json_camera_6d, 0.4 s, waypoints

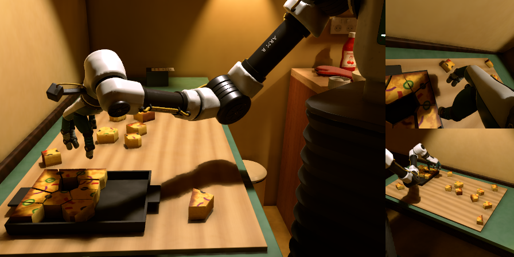R -265 46 836, -1 93 36, -73 -25 63, 58, tips 15 11 125, 24 83 126, 6 83 126, -10 40 66, -21 40 59. Base. Camera 439, 1 -93 -36
{"arm": {"position": [-0.265, 0.046, 0.836], "rotation": [-0.682, 0.254, -0.686, -0.731, -0.255, 0.633], "gripper": 0.058, "thumb": [0.015, 0.011, 0.125], "index": [0.024, 0.083, 0.126], "middle": [0.006, 0.083, 0.126], "ring": [-0.010, 0.040, 0.066], "little": [-0.021, 0.040, 0.059]}, "base": [0.000, 0.000, 0.000]}

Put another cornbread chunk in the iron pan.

{"arm": {"position": [-0.265, 0.047, 0.836], "rotation": [-0.682, 0.254, -0.686, -0.731, -0.255, 0.633], "gripper": 0.058, "thumb": [0.015, 0.010, 0.125], "index": [0.024, 0.083, 0.126], "middle": [0.006, 0.083, 0.126], "ring": [-0.010, 0.040, 0.066], "little": [-0.022, 0.040, 0.059]}, "base": [-0.018, -0.020, -0.042]}
